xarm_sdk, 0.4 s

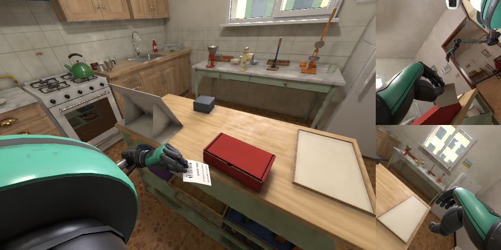R 515 -216 1173, 44 16 -88, 83 31 47, 49, tips 15 14 124, 21 79 126, 4 79 125, -13 80 122, -27 82 109. L 309 278 960, 39 -84 -38, -16 34 -93, 0, tips 16 -42 124, 24 -52 125, 6 -54 125, -10 -42 56, -22 -42 51. Base. Head 41 32. Camera 107 56 1351, 59 55 -59, 65 -76 -6
right.set_servo_cartesian([515.2, -216.2, 1172.9, 152.0, -0.1, 110.3])
right.set_gripper_position(438)
right.move_thumb(14.9, 14.5, 124.2)
right.move_index(21.2, 79.1, 125.7)
right.move_middle(3.7, 78.8, 125.3)
right.move_ring(-12.6, 79.6, 121.7)
right.move_little(-27.1, 81.7, 108.8)
left.set_servo_cartesian([308.9, 278.1, 959.6, -112.1, 0.1, -154.8])
left.set_gripper_position(0)
left.move_thumb(15.7, -41.6, 123.6)
left.move_index(23.8, -51.8, 125.0)
left.move_middle(6.3, -53.6, 124.9)
left.move_ring(-10.1, -42.4, 56.1)
left.move_little(-21.8, -41.5, 51.4)
base.move(0.0, 0.0, 0.0)
head.move(40.6, 32.2)

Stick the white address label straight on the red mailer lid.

right.set_servo_cartesian([515.0, -214.1, 1173.4, 152.1, 0.0, 110.2])
right.set_gripper_position(436)
right.move_thumb(15.0, 14.5, 124.2)
right.move_index(21.3, 79.0, 125.7)
right.move_ring(-12.6, 79.4, 121.6)
right.move_little(-27.1, 81.8, 108.8)
left.set_servo_cartesian([308.7, 279.8, 959.1, -111.9, 0.1, -154.8])
left.set_gripper_position(2)
left.move_thumb(18.2, -51.7, 119.8)
left.move_index(22.2, -45.2, 122.5)
left.move_middle(6.1, -47.9, 121.7)
left.move_ring(-10.2, -42.6, 55.8)
left.move_little(-21.2, -40.7, 52.2)
base.move(0.4, -12.9, -0.1)
